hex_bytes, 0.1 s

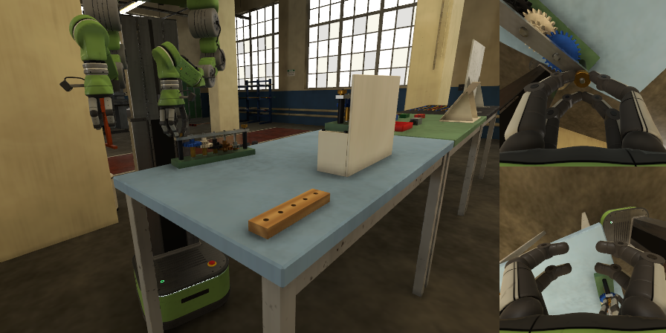R -419 97 794, 0 100 1, -40 0 92, 35, tips 18 -26 130, 18 25 131, -18 25 131, -18 -25 131. L -269 140 962, 0 100 -1, -28 0 -96, 16, tips 19 15 146, 18 -17 145, -18 -5 145, -18 4 145. Base. Camera 1118, -1 27 96, 100 3 0

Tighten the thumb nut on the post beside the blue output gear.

800800800800800800B8A800800800800800800800800800800800800800800800800800800FBE8058F389A7E66CD8CC8006C290B80092A910800800800
